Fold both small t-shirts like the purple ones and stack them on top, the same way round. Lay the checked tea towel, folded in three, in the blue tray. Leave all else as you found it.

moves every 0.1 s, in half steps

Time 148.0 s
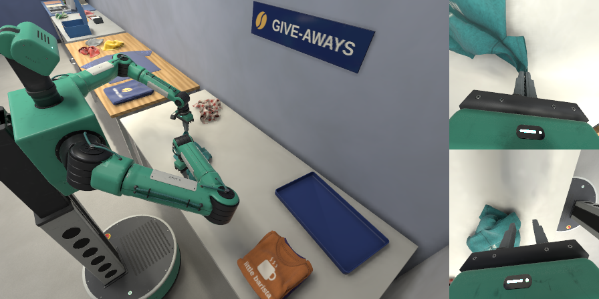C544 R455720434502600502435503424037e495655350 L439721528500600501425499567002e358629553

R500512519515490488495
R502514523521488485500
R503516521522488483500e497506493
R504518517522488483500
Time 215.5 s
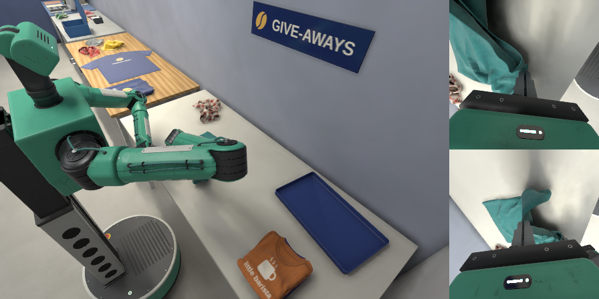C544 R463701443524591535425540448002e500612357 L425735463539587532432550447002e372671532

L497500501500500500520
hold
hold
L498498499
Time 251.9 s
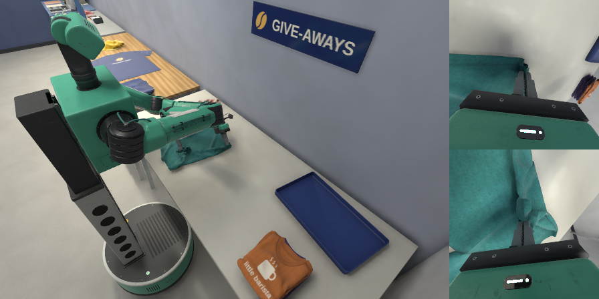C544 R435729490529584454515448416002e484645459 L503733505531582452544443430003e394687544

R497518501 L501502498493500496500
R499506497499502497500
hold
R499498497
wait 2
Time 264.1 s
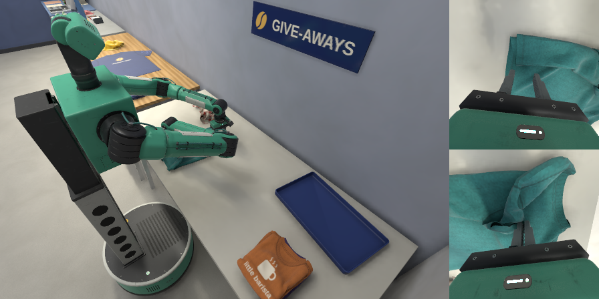C544 R428736487500600500415500447003e499664430 L492727518500600500416500446040e406663554

L497492501
L498496499
hold
L498498499
R499498497500500500504
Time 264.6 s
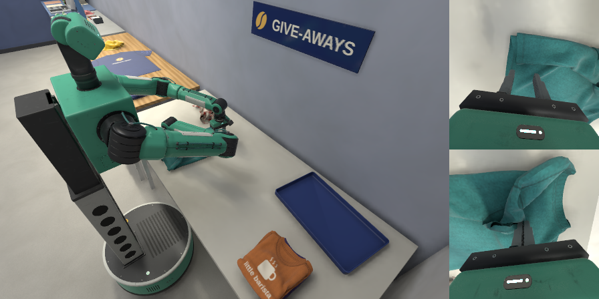C544 R428736487500600500415500447002e499664430 L492727518500600500416500446040e406662554

R498490496 L498494499
R496480495 L499486502
R493466496 L498476503
R493456496 L497470505
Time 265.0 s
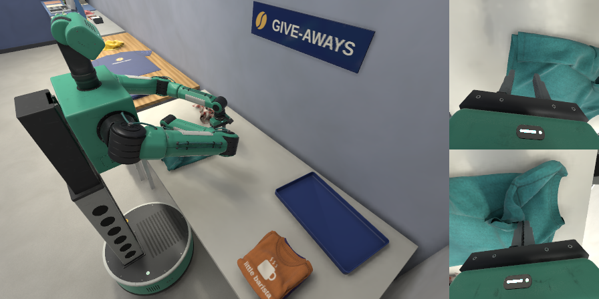C544 R427731487500600500415500447002e499663431 L492723519500600500416500446040e406661555

R492448497 L496466507500498500500
R488448497 L494466510500492500500
R486450500 L490466512500486500500e496482514
R482454503 L488466516500482500500
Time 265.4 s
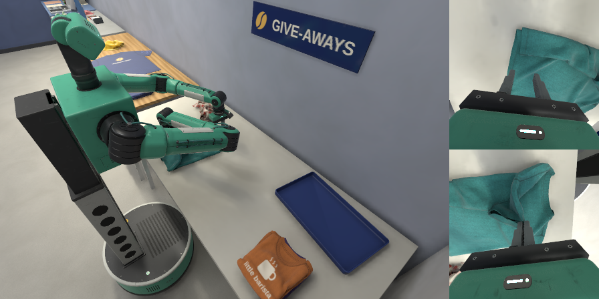C544 R425720487500600500415500447002e500658433 L490716521501600500420500440040e405658558

R481472511 L485470519500478500500
R478496519 L484476518500476500500
R481520526 L484482518500476500500
R484536528 L485484516500476500500
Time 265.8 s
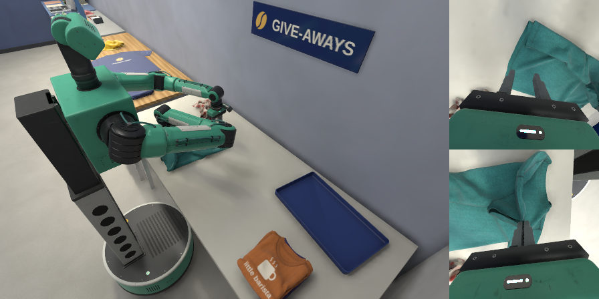C544 R421721492500600499415500447002e497658438 L487712526501600500432500427040e401657562

R491544525 L486488517502474501500
R495544518 L489490514502476501500
R500538512 L490492508500480500500
R501530506 L494496506500484500500
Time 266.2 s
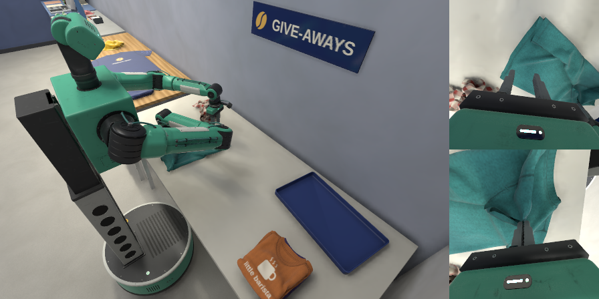C544 R420730496500600499415500447002e493663440 L485710529501600500445500417040e399657563

R501518503 L495498504500490500500
hold
hold
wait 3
R499498497 L500498496
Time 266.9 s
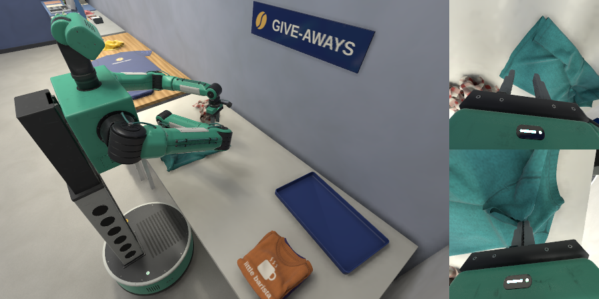C544 R420732496500600500415500447002e493664440 L485710529501600500447500415040e398657564

hold
hold
hold
R501500498500500500523
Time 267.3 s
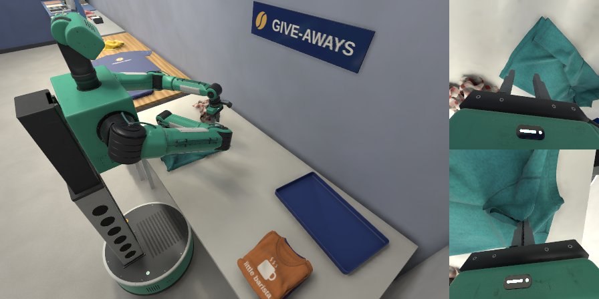C544 R420731496500600500415500447002e493664440 L485710529501600500447500415040e398657564

R501504498
R500504496
R500504496
R500504496
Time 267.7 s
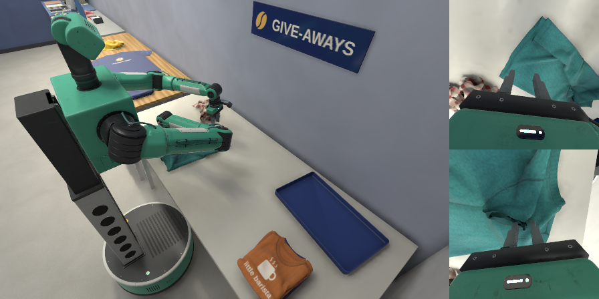C544 R421732496500600500415500447025e493664440 L485710529501600500447500415040e398657564

R502504497
R501502498
hold
hold
hold
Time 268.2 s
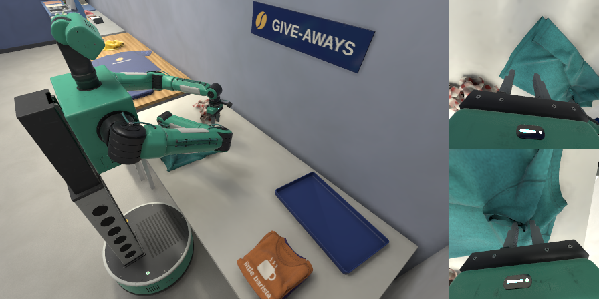C544 R421733496500600500415500447025e493664439 L485710529501600500447500415040e398657564

R498490499 L493496503500496500493
R498482499 L486494510500492500500
R497474501 L475494520500486500496
R498468503500498500500 L464494527500482500500
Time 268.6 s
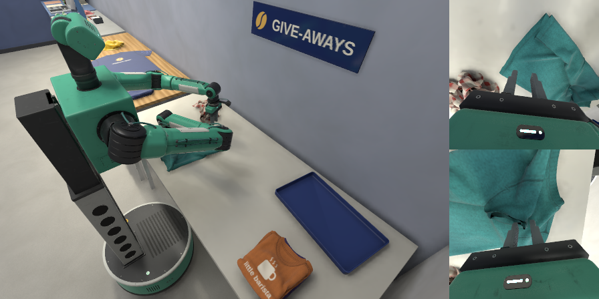C544 R421730496500600500415500447025e493663440 L482709532501600500452500412029e395657566

R502464501500492500500 L451496535500480500500
R507462497500484500500 L441498541500478500500
R521460492500478500500 L428498546500476500500e428496535
R536458492500472500500 L417496549500476500500e415492536
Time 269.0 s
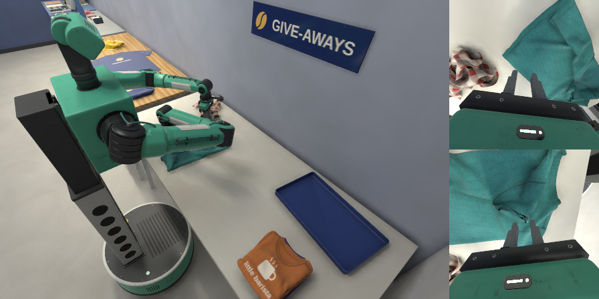C544 R423722496500600500422500438025e496657440 L470709541501600500468500405029e382657572

R545462493500468500500 L410498547500476500500
R549468493500468500500 L411500543499474502500
R547476501500470500500 L421502530499476502500
R542482508500468500500 L432500518502478501500
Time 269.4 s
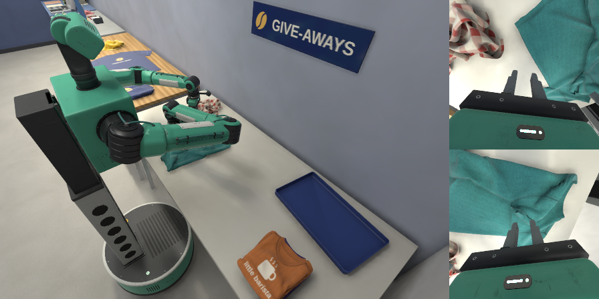C544 R433715495500600500438500421025e503649435 L451709550501600500486500401029e362656578

R541488514500468500500 L437502505502482501500
R544490521500468500500 L441502496500482500500
R545492526500468500500 L441502488499484502500
R548494528501470498500 L439502485499484502500
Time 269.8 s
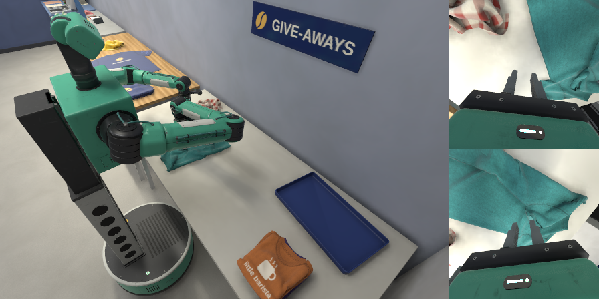C544 R442713500500600500459500409025e505644433 L438710551501600500499500400029e350656580

R552496531500468500500 L441504481500484500500
R553496532500468500500 L445504479500484500500
R554496534500468500500 L450504475500484500500
R554498534500468500500 L453504473500484500500e467492500
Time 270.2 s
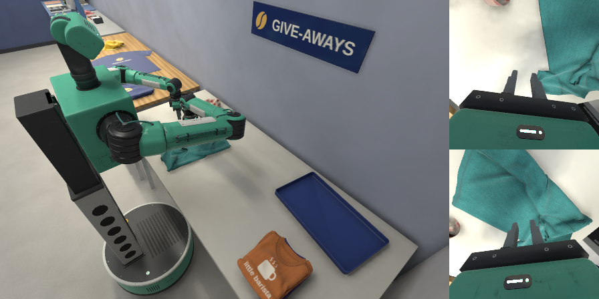C544 R454713508500600499482499402025e506640433 L426711547501600500512500401029e339655580

R552498538501468498500 L456506472499484502500
R550496544503468499500 L461506468499486502500
R545498555500468500500 L464506463500488500500
R540500564500468500500 L466508460500488500500
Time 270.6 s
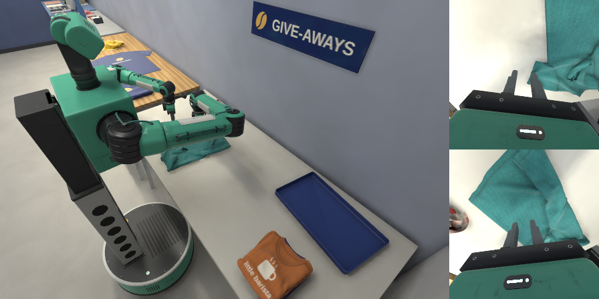C544 R465713518500600499506499400025e505639436 L417713540501600500522500402029e333655579

R536500570501468498500 L469510459500488500500
R535502572501468498500 L471512460500490500500
R532504568501468498500 L477510466500490500500
R527508565502468501500 L479510470499488502500
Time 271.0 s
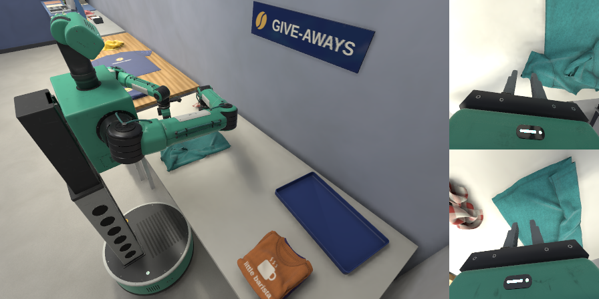C544 R473714534501600499530499405025e498639446 L411716533501600500530500405029e330657578

R519510555502474501500 L487510475500490500500
R514512549501478498500 L491510480500494500500
R509516541501480498500 L494510484500496500500
R506518535501482498500 L495510485500496500500
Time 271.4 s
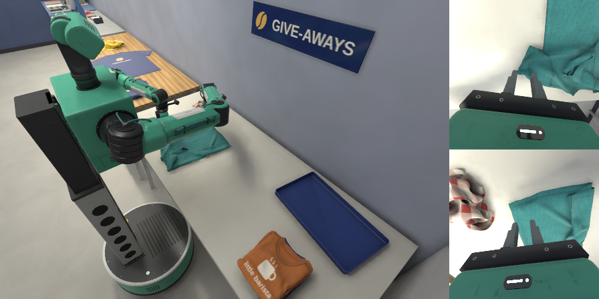C544 R477717545500600499547499412025e489641455 L409718529501600500536500407029e330659577

R505516522503486499500 L498508489500496500500
R501510513503490499500 L498504492
R502504504 L500502493
hold
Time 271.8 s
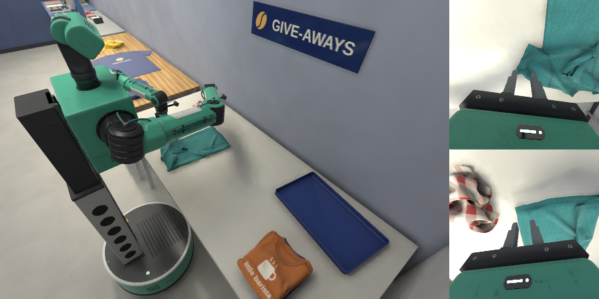C544 R478720549500600500554500416025e485643458 L409720527501600500538500407029e330660577

hold
hold
hold
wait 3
R501508498500500500504 L495508497500498500505
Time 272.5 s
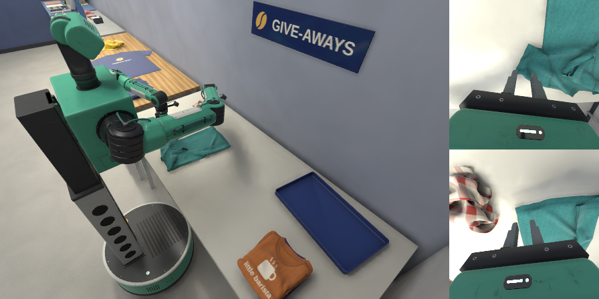C544 R478720549500600500553500415025e485643458 L409720527501600500538500407030e330660577

R503520499 L490520494500494500500
R503530499 L487530491502492501497
R504534500 L482536491502490501500
R506536502 L485536490500490500500
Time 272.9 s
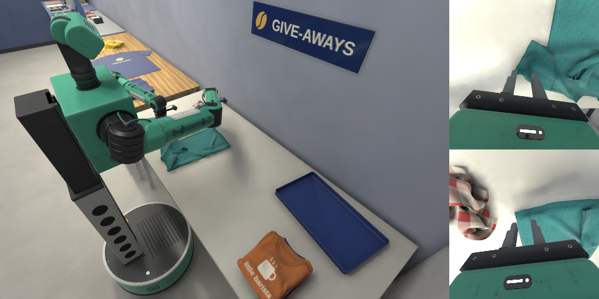C544 R479727550500600500553500415029e483646460 L406727526500600500544500410031e328663575

R504534500 L488534492500490500500
R501528498 L493530496
R499526497 L498524496501498498500
R499518494 L502518497
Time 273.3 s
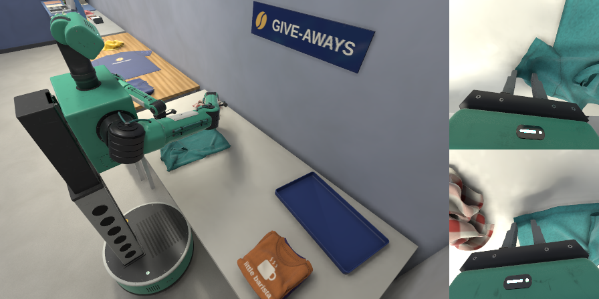C544 R479734550500600500553500415029e479650461 L405734525500600500547500412031e327665574

R499510494 L501512498500498500500
hold
hold
hold
R499502497 L499502497
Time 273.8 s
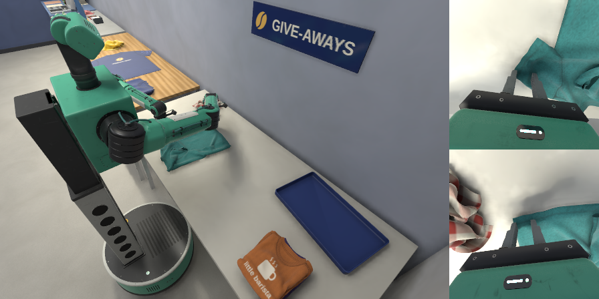C544 R479735550500600500553500416029e479651461 L405735525500600500548500412031e327666573

R499506497 L499506497e505496503
R498508496 L499508497
R496506495 L501506498
R496506495 L499506497
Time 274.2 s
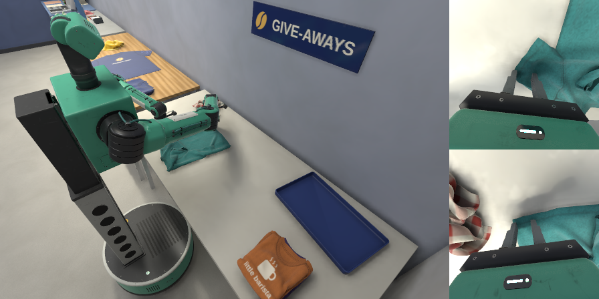C544 R479737550500600500553500415029e478652461 L405737525500600500548500412031e327666574

R498506496 L498506499
R499504497 L498504499
hold
hold
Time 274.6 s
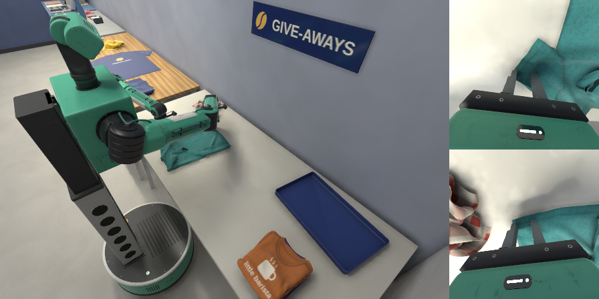C544 R479737550501600500554500416029e478653461 L405737525500600500548500412031e327666574

R499502497500500500492 L498504499500500500492
hold
R499502497500500500492 L499504497500500500492
hold
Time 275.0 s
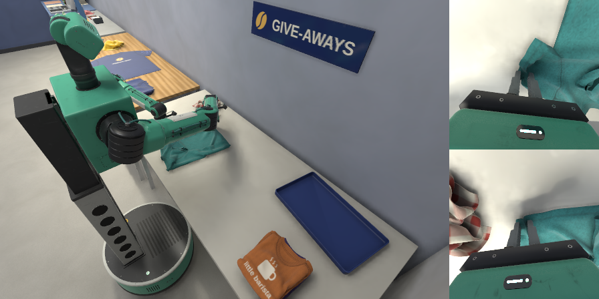C544 R478737550501600500554500416016e478653461 L405737525501600500547500412016e327666574

R500502496500500500493 L499504497500500500493
hold
R499502497500500500497 L498504499500500500497
hold
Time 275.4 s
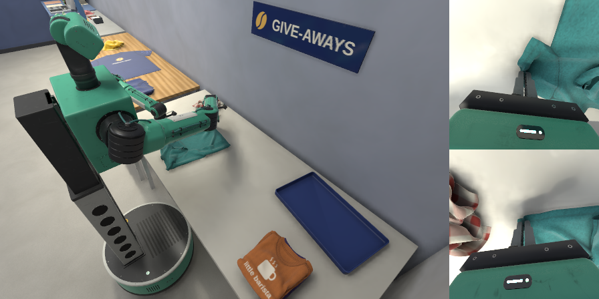C544 R479737550501600500554500416004e478653461 L405737525501600500547500412004e327666574

R499502497500502500497 L499504497499500502497
hold
R500502496500500500500
hold
hold
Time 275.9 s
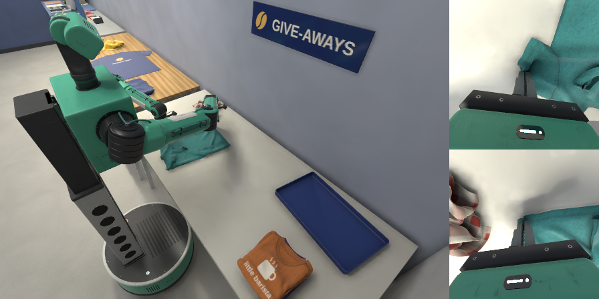C544 R478737550501600500554500416004e478653461 L405737525500600500547500412003e327666574

hold
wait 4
R499496497 L498490499
R500490496 L499472497
R500482496 L502452494502498501500
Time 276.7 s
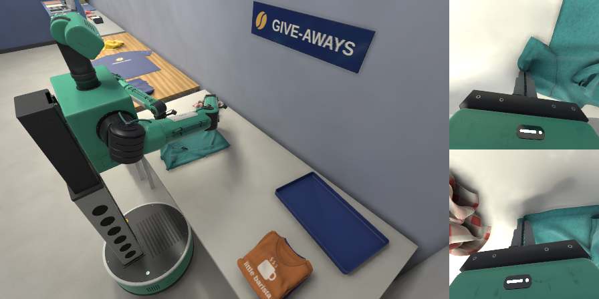C544 R479737550501600500553500415004e478652461 L405734525500600500548500412003e327665574

R502476494 L506438490503496499500
R504476493502500501500 L510436480503496502500
R505478492505500503500 L514442471505496503500
R506482490507500504500 L519448462507496504500
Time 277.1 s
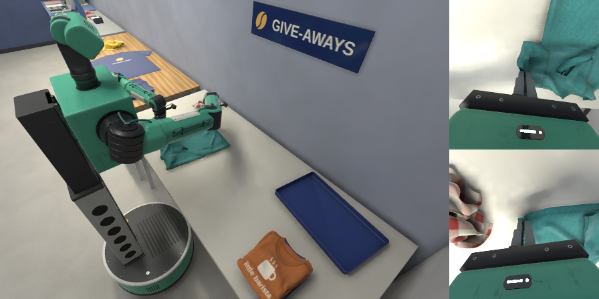C544 R479732549499600502554502416004e482650459 L407721521499600503550503414003e332665575

R508482488507500504500 L524452458508498505500
R507486485508500505500 L526458452512498508500
R508488484508500505500 L527466451513496509500e610514492
R508490484510500506500 L527472446513496509500e620494494
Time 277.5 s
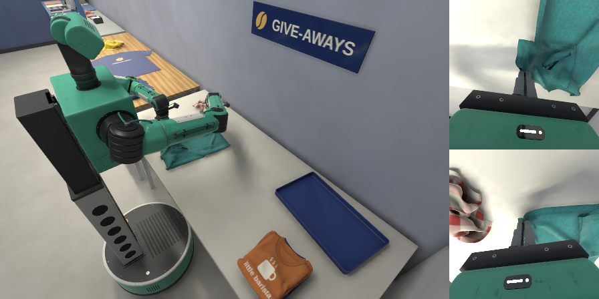C544 R481729546496600508553509416004e489649453 L413712511494599511552513415003e352670573

R508490484509500508500 L528478445512496508500e623480493
R509494482509500508500 L531488444512498508500e623474486
R508494484508500505500 L534498446512498508500e622470476
R508496484510500506500 L534504443513496509500e622468469
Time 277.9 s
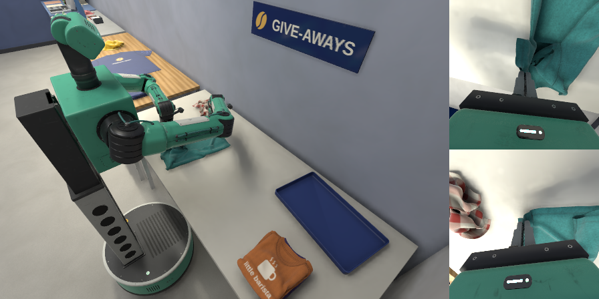C544 R483728543491599515553517417004e495649446 L420711500488597520552524418003e379665570

R508498484510500506500 L530506441513496509500e617466461
R509502482510500506500 L531512444512496508500e609462456
R508504484510500506500 L530522450513496506500e599460452
R507508485510500506500 L528532456515498507500e591466447
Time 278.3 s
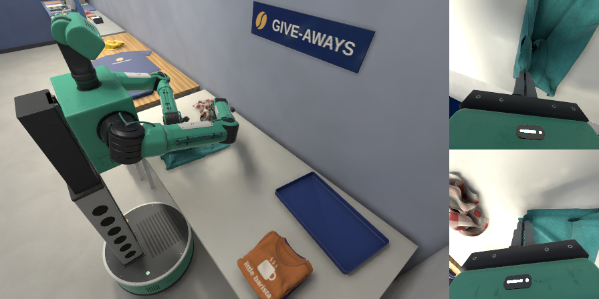C544 R485729540486597522552526418003e499651439 L427715488482594530553535423003e403657560

R508510488513500506500 L526538460513498509500e585464441
R505514489513500506500 L520544465513496509500e577466440
R504514490512500508500 L514546474516496508500e568466442
R502510494510500506500 L507542485513496506500e549476453
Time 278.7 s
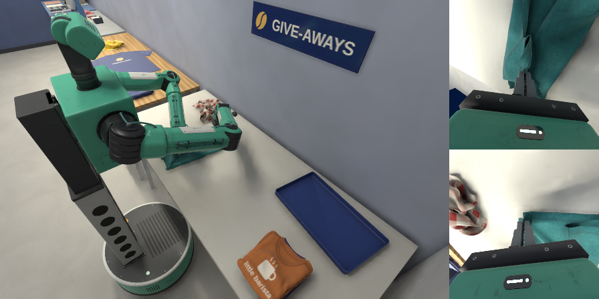C544 R487732538482594530550535421003e502655433 L431725482475588540552548429003e420650547

R498506496507500504500 L503532495510498504500e526494471
R496502500 L500518500e509504487
Le501500498
hold
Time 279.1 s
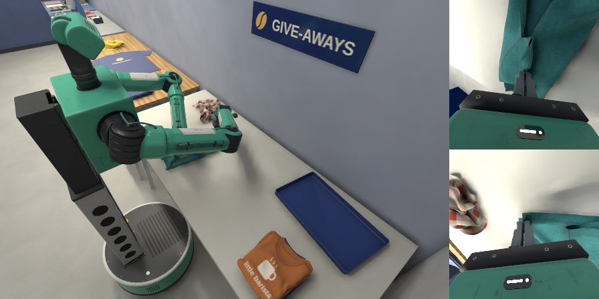C544 R487733538480593532550537422003e502657431 L431728482474587543552550431003e424649543

hold
hold
hold
R497498501
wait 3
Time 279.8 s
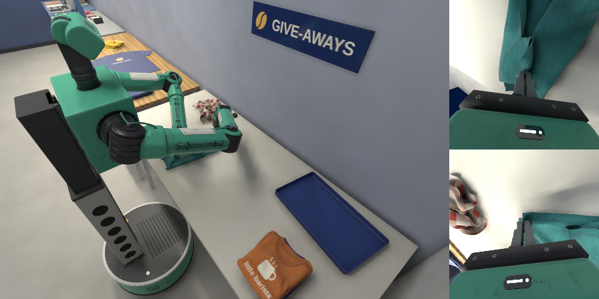C544 R487733538480593532550537422003e502657431 L431728482474587543552550431003e424649543

R496500500493500496500 L498504499
R493500500485500490500 L497508501
R492498502480500487500 L496508502
R493498500483500486500 L496506502
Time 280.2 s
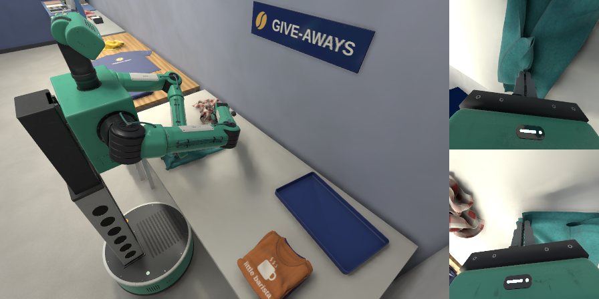C544 R486733538486596523552527419003e500654437 L431730482474587543552550431003e424650543

R493500500489500491500 L497504501
hold
R499498497
hold
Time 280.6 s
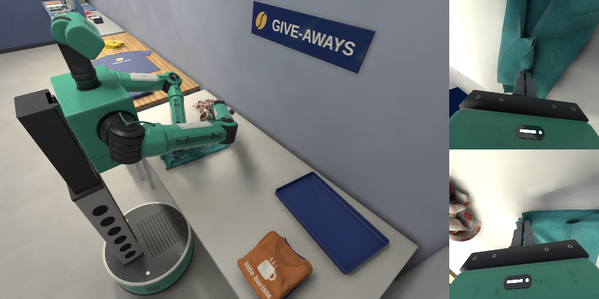C544 R485734539490598518553521417003e498653440 L431730482474587543552550430003e423650543

R498498499500500500532 L498498499500500500514
R497500501495500497500 L498498499500500500513
R496500500490500494500
R494500501488500492500 L498498499
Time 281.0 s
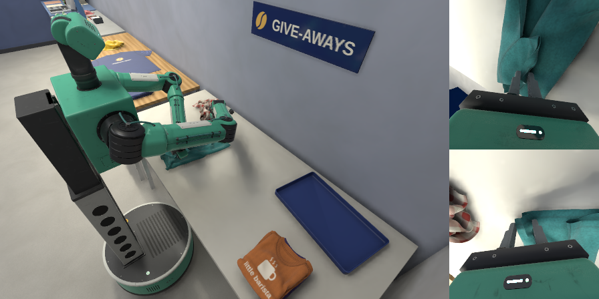C544 R485734539492599514553516417035e497652442 L431730482474587542552550430016e423650543

R496500500487500491500
R496498500487500491500 L499498497
R497498501488500492500
R499498502492500495500 L499498497
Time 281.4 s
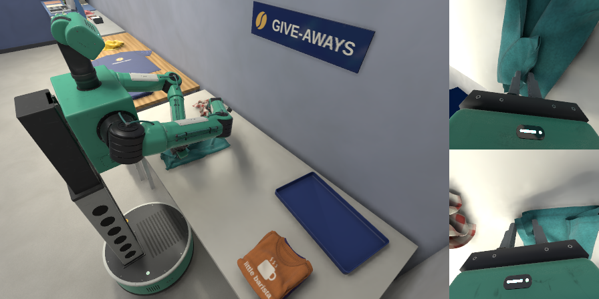C544 R484734539497600505553505416035e493650448 L431730482474587542552550430016e424650542

hold
hold
hold
R502498494 L500498496
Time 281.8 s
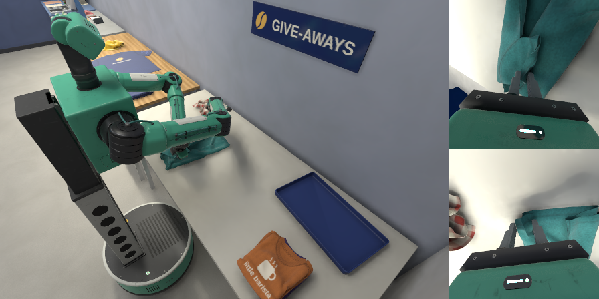C544 R485734539498600503554503416035e492650449 L431730482474587542552550430016e424650542

R505498489498500499500 L503500495
R506498483 L505500492
R510498478498500499500 L508498488
R514498474497500498500 L509498487
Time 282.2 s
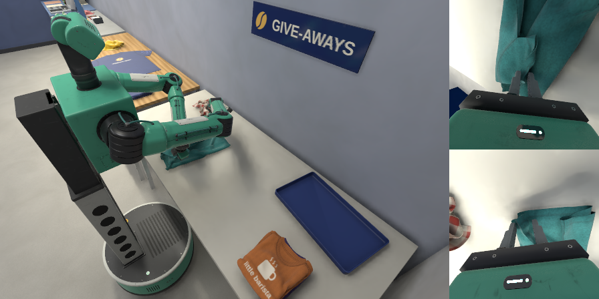C544 R486734536499600502554502416035e494650447 L433730481474587542552550431016e425650541

R517498473 L509498487
R514498474498500499500 L508496488
R517498470 L508496488
R517498470 L509496487
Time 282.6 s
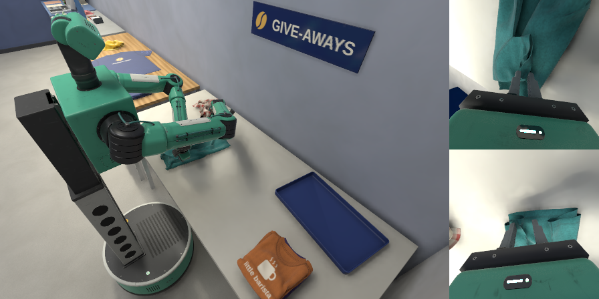C544 R490734531500600500554500416035e498649442 L435730478474587542552550431016e426651539

R518498471 L509494487
R512496474 L508492488498500499500
R511492476 L506488490495500497500
R510476478 L506476490490500494500
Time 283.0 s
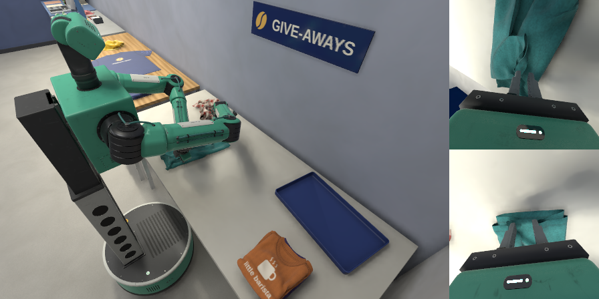C544 R493734525500600500554500416035e502648437 L437728475474588541552548430016e427650537

R511460479 L505466489483500489500
R509454482498506499500 L503460492480504487500
R507456485498512499500 L500458496479508489500
R507456485500516500500 L497460505476512489500e469468552
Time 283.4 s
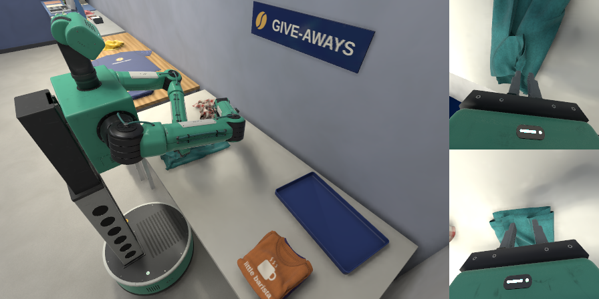C544 R496725521501600500550500413035e506643432 L438720474483594529553534422016e423646545

R511458483500520500500 L493462515476516489500e461468558
R510464485500518500500 L494468517481514493500e459478552
R504474486500512500500 L493478515486508496500
R501484491500506500500 L496488510492504497500
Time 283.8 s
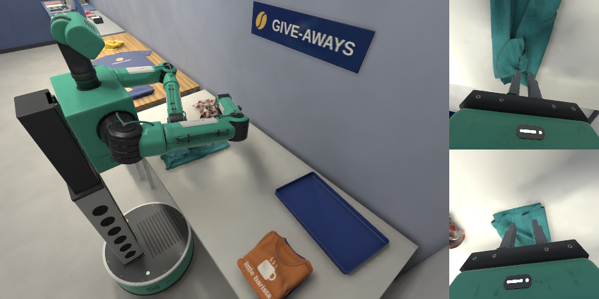C544 R498718518501600500539500408035e509639428 L437714477490598516547518414016e416641555

L498496503498502499500
hold
hold
hold
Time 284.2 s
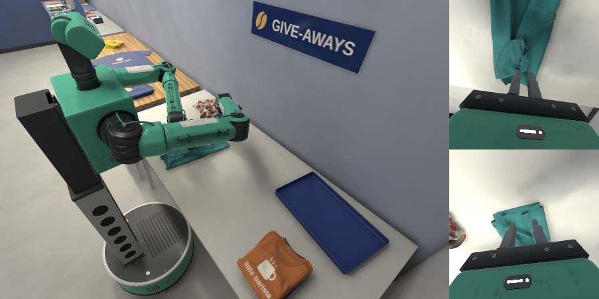C544 R498717518501600500538500408035e509638428 L437713478491598515546517413016e415641556

hold
hold
L497500501
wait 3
R506496494500508500505 L493496515498506499522
